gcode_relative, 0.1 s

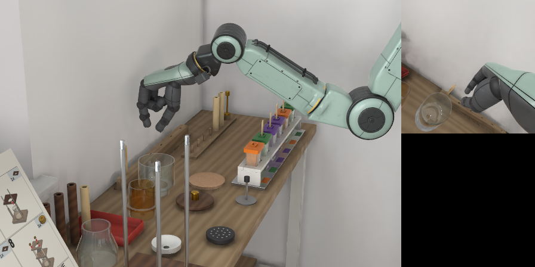R 352 587 158, 15 16 -98, 62 76 22, 2, tips 19 41 149, 21 72 150, 8 53 89, -14 48 79. Base. Camera -1054 955 681, 88 -30 -35, -32 -95 1

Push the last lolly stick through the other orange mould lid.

G91 G1 X1.6 Y13.2 Z-4.8 A0.0 B0.1 C0.2 S2.0
